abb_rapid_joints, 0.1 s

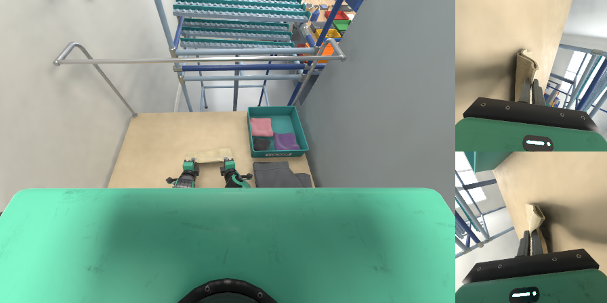R joints -6 9 -46 97 -42 -42 152, 464 9 70, 83 20 -53, -54 -1 -84, 5. L joints -25 -6 -5 107 -17 -26 -79, 459 188 72, 84 2 -54, 54 1 84, 5. Torso joints 861. Base. Head 0 62. Camera 113 0 833, 47 0 -88, 0 -100 0
T_ROB_R: MoveAbsJ [-6.1,9.3,-46.5,97.2,-42.4,-42.3,152.0], vmax, fine, tool0;
T_ROB_R: g_MoveTo 4.8;
T_ROB_L: MoveAbsJ [-24.8,-5.6,-5.3,107.0,-16.6,-25.6,-79.3], vmax, fine, tool0;
T_ROB_L: g_MoveTo 5.3;
Set_torso [860.8];
Set_base [0.0,0.0,0.0];
Set_head [0.0,62.0];

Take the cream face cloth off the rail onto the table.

T_ROB_R: MoveAbsJ [-7.5,10.0,-47.5,96.9,-38.9,-44.4,150.9], vmax, fine, tool0;
T_ROB_R: g_MoveTo 0.0;
T_ROB_L: MoveAbsJ [-26.7,-5.3,-5.7,106.7,-16.1,-28.8,-79.5], vmax, fine, tool0;
T_ROB_L: g_MoveTo 3.2;
Set_base [0.1,-0.2,0.0];
Set_head [-0.1,62.0];
